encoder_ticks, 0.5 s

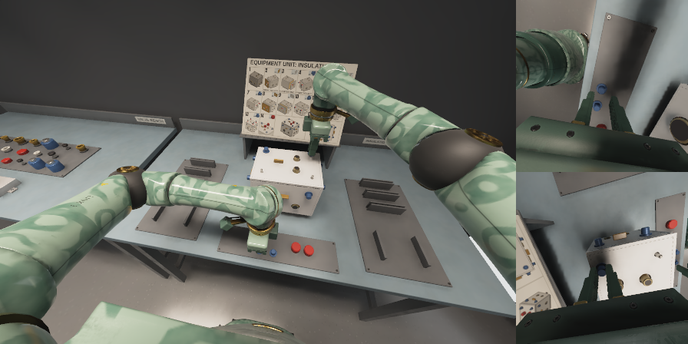R joints 92 3 -80 41 118 -116 -15, 611 -83 213, 1 -1 -100, -100 -1 -1, 15. L joints 68 22 -91 114 98 -110 38, 335 45 57, 0 0 -100, 100 1 0, 28. Torso joints 390. Base. Camera 128 14 573, 69 12 -71, 18 -98 0
3092,2085,1142,2513,3394,728,1878,15,2816,2303,1016,3345,3161,797,2478,28,390,0,0,2048

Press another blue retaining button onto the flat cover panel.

3078,2080,1142,2501,3375,747,1861,0,2816,2303,1017,3343,3161,798,2476,28,390,0,0,2048
